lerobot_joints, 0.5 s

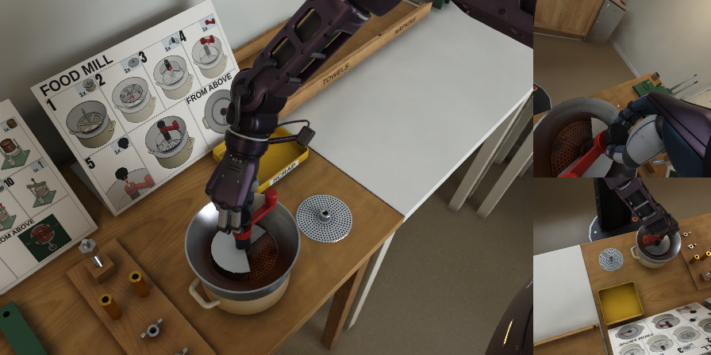R joints 93 19 -143 80 -9 33 73, 465 -42 206, 0 0 -100, -25 97 0, 27, tips 13 20 104, 20 59 105, 5 60 105, -9 36 47, -18 35 43. Torso joints 913. Base. Camera 189 223 804, 39 -47 -79, -77 -64 0
{"j1.pos": 93.2, "j2.pos": 19.4, "j3.pos": -143.1, "j4.pos": 79.5, "j5.pos": -9.2, "j6.pos": 33.0, "j7.pos": 73.4, "grip.pos": 34, "thumb_x.pos": 13.0, "thumb_y.pos": 19.7, "thumb_z.pos": 104.1, "index_x.pos": 20.3, "index_y.pos": 59.5, "index_z.pos": 105.1, "middle_x.pos": 4.5, "middle_y.pos": 59.5, "middle_z.pos": 104.6, "ring_x.pos": -8.8, "ring_y.pos": 35.8, "ring_z.pos": 47.1, "little_x.pos": -18.3, "little_y.pos": 34.8, "little_z.pos": 43.2, "t1.pos": 913.3, "forward.pos": 0.0, "left.pos": 0.0, "turn_left.pos": 0.0}

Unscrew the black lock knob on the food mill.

{"j1.pos": 84.5, "j2.pos": 18.0, "j3.pos": -128.8, "j4.pos": 65.9, "j5.pos": -30.3, "j6.pos": 56.3, "j7.pos": 68.7, "grip.pos": 15, "thumb_x.pos": 15.7, "thumb_y.pos": 48.8, "thumb_z.pos": 93.1, "index_x.pos": 17.9, "index_y.pos": 45.3, "index_z.pos": 101.2, "middle_x.pos": 4.5, "middle_y.pos": 47.7, "middle_z.pos": 100.6, "ring_x.pos": -9.0, "ring_y.pos": 36.0, "ring_z.pos": 46.7, "little_x.pos": -17.7, "little_y.pos": 34.0, "little_z.pos": 43.0, "t1.pos": 916.1, "forward.pos": -0.1, "left.pos": -0.2, "turn_left.pos": 0.0}
